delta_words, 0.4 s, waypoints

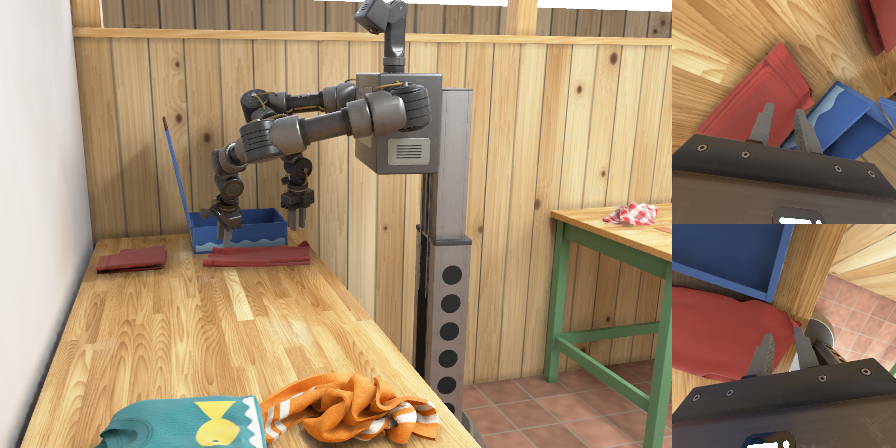R -128 503 2027, -3 99 16, 68 -10 72, 29. L -349 509 1872, -18 92 36, -58 -39 71, 29. Base. Camera 590, 0 24 97, 100 0 0

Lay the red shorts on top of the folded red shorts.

R left 24 up 9 near 12 tipaway 1 cw 10 tipleft 2 open 3 L right 31 up 8 near 17 tipaway 3 ccw 11 tipright 7 open 3 B500500500
